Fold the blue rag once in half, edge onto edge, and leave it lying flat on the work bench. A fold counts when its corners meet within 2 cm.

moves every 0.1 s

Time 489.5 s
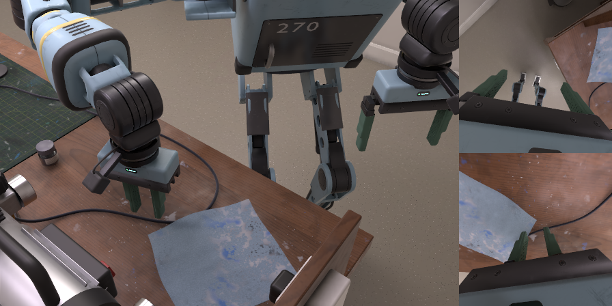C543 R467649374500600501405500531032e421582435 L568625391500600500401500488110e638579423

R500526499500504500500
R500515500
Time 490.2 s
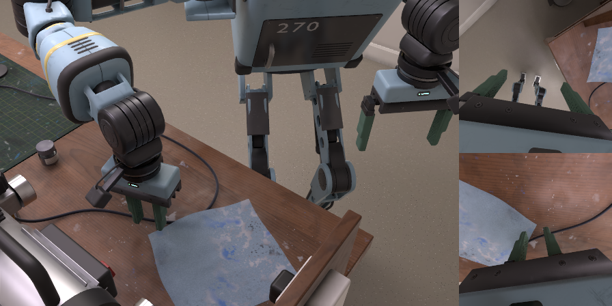C543 R467655374500600500406500533032e421584434 L568624391500600500401500488110e638579423

R500504498
R500505498
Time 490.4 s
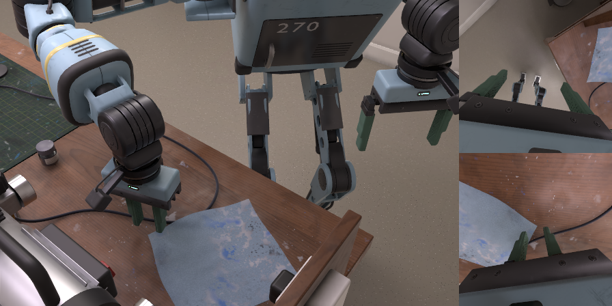C543 R466656373500600500406500534032e421585433 L568624391500600500401500488110e638579423

R501505497e502498497
R501506497
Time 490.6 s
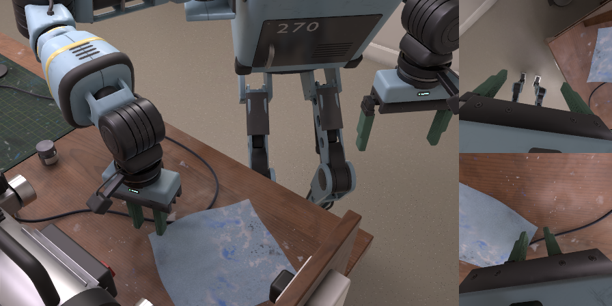C543 R467657372500600500406500533032e422584433 L568625391500600500401500488110e638579423

R500505499
R499505500
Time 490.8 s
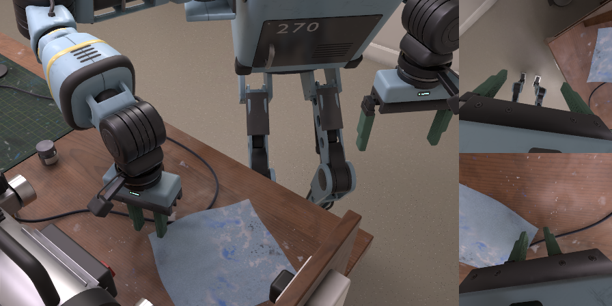C543 R467658372500600500406500533032e422585432 L568624391500600500401500488110e638579423

R500505500
R500505500
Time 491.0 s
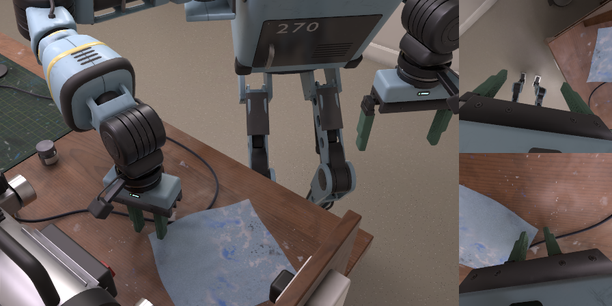C543 R467659372500600500406500533032e422585432 L568624391500600500401500488110e638579423

R500504500
R500504500
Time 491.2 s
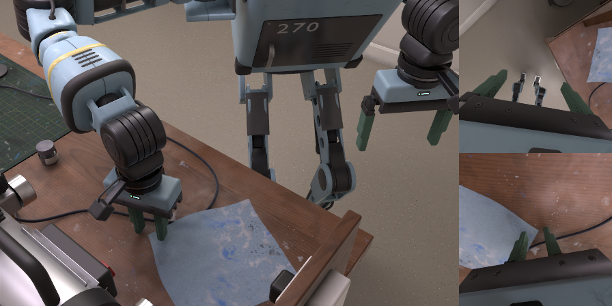C543 R467660372500600500406500533032e422585432 L568624391500600500401500488110e638579423

R500505500
R500505500
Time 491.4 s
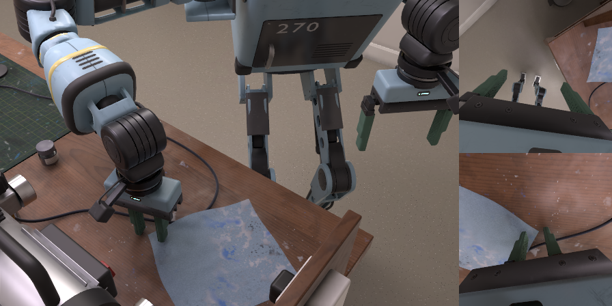C543 R467661372500600500406500533032e422586432 L568624391500600500401500488110e638579423

R500505500
R500504500
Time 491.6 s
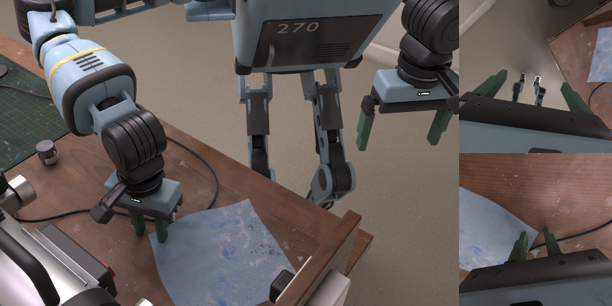C543 R467662372500600500406500533032e423586432 L568624391500600500401500488110e638579423

R500500500
hold
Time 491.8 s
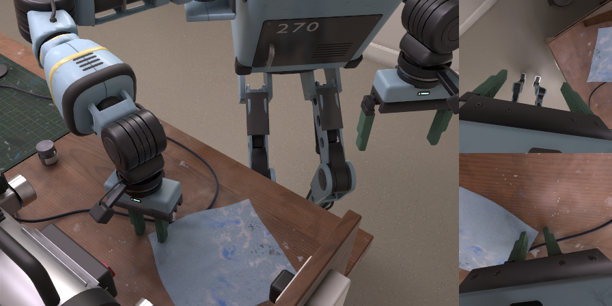C543 R467662372500600500406500533032e423586432 L568624391500600500401500488110e638579423

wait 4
R500501500
R500502500500500500474
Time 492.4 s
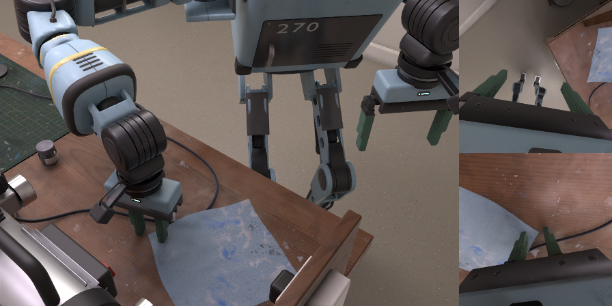C543 R467662372500600500406500533032e423586432 L568624391500600500401500488110e638579423

hold
hold
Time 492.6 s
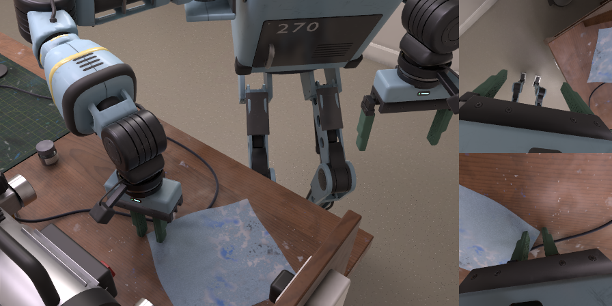C543 R467662372500600500406500533019e423586432 L568624391500600500401500488110e638579423

hold
hold
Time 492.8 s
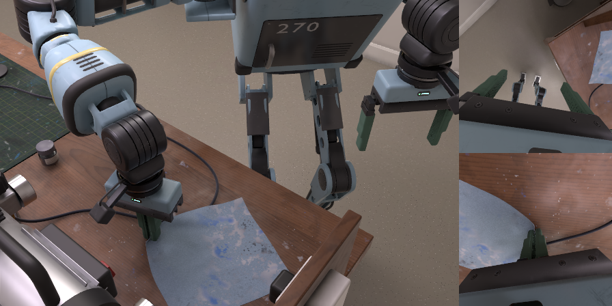C543 R467662372500600500406500533003e423586432 L568624391500600500401500488110e638579423

hold
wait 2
R503493495500496501500
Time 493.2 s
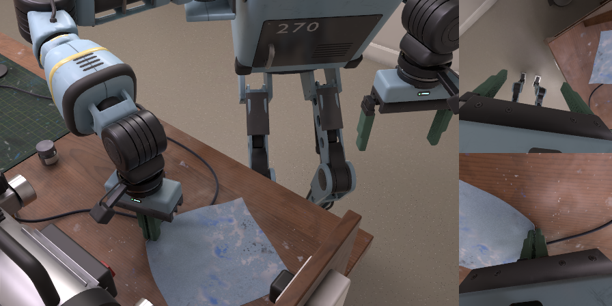C543 R467662372500600500406500533003e423586432 L568624391500600500401500488110e638579423

R508484490500491502500
R515474485499486503500
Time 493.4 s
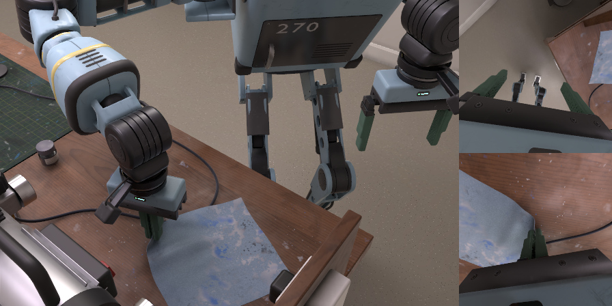C543 R469657369499600500403499525003e424585430 L568625391500600500401500488110e638579423

R521469484499484503497
R526469485500483503500
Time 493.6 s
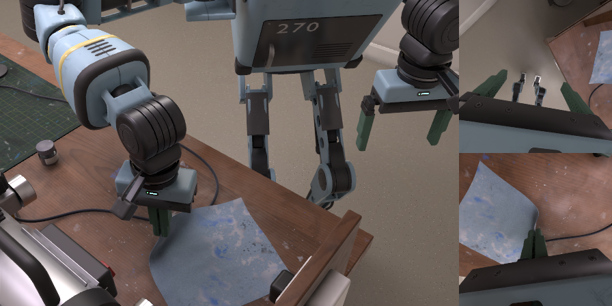C543 R473652367497600499401497516002e428582427 L568624391500600500401500488110e638579423

R531472489500482503505
R535477496499482504504e521484484
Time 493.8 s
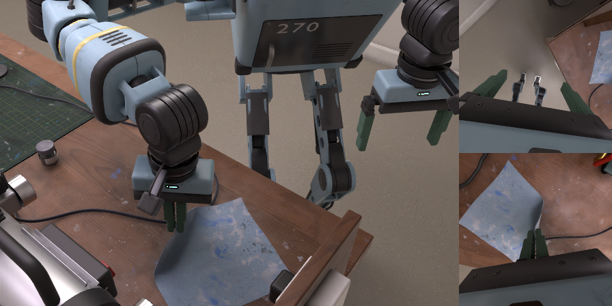C543 R481645364495600498400495499004e432580423 L568625391500600500401500488110e638579423

R538483503499483504500
R539491511500483503500
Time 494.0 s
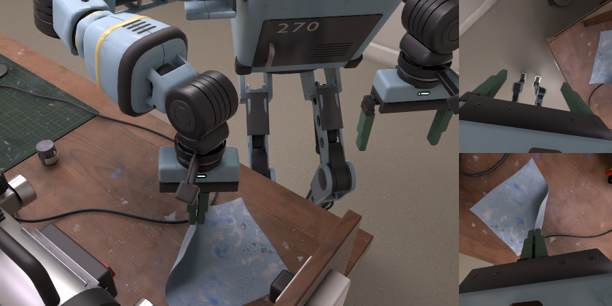C543 R490642365492600496401492486003e437576420 L568624391500600500401500488110e638579423

R538500517500482503500
R533508523499482503500
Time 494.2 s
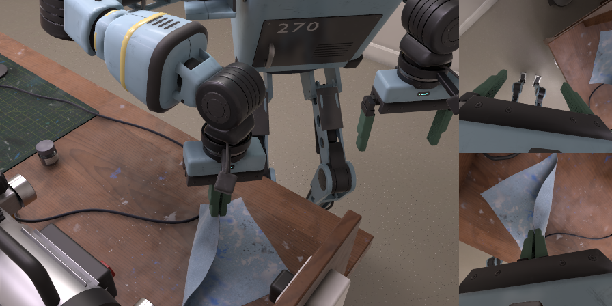C543 R498642370490599495404489473003e440576417 L568625391500600500401500488110e638579423

R528515528500483503500
R522520531500483503500
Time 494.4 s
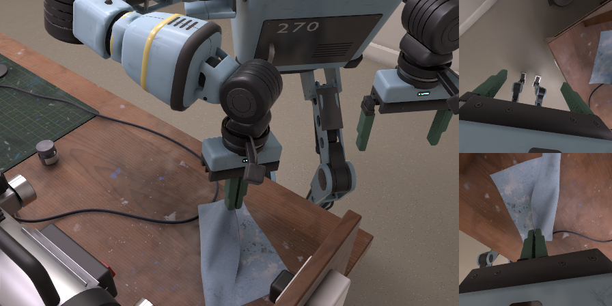C543 R502645375489599494408488464003e442576416 L568625391500600500401500488110e638579423

R515523532500483503500e502503498
R508524531500483502500
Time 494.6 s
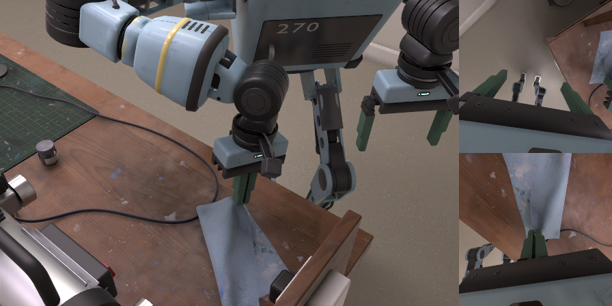C543 R505651383488599491415485450003e443577416 L568625391500600500401500488110e638579423

R503523528500485502500
R499520522500488502500
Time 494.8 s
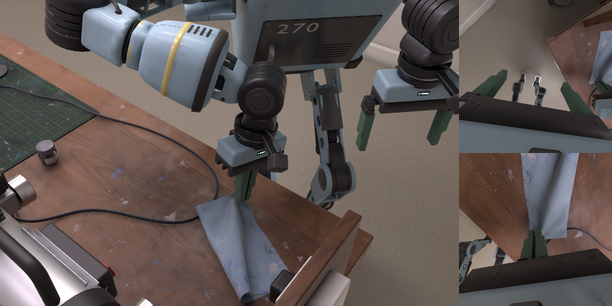C543 R506656389487599490421484441003e442579416 L568624391500600500401500488110e638579423

R498515516500491502500
R498508508
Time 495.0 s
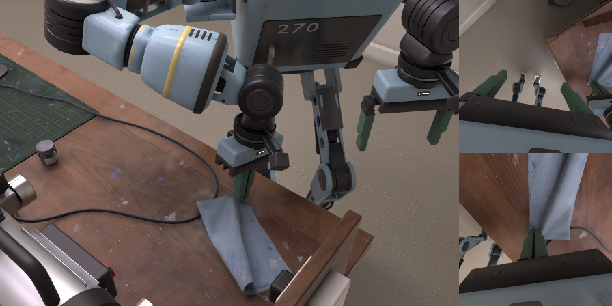C543 R505658392487598489425483436003e441580416 L568624391500600500401500488110e638579423

R499503503
hold
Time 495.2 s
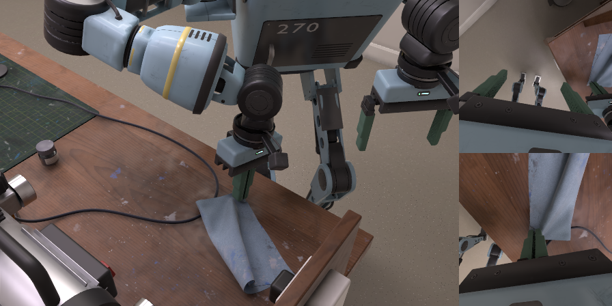C543 R505659392487598489425483436003e441581416 L568624391500600500401500488110e638579423

hold
R502492490
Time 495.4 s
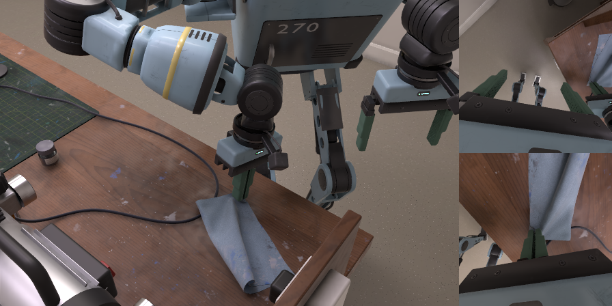C543 R505658392487598489425483436003e441581416 L568624391500600500401500488110e638579423

R504484479
R507473473
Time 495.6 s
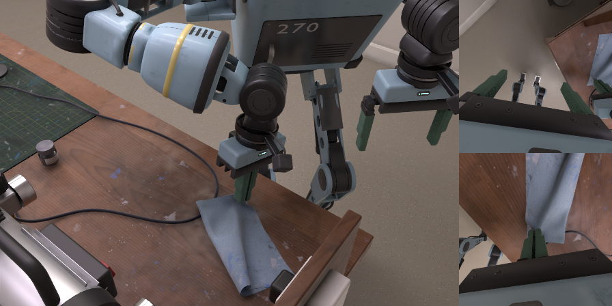C543 R506655388487598489425483436003e442579415 L568624391500600500401500488110e638579423

R508465475e512482496
R510462491e509479499
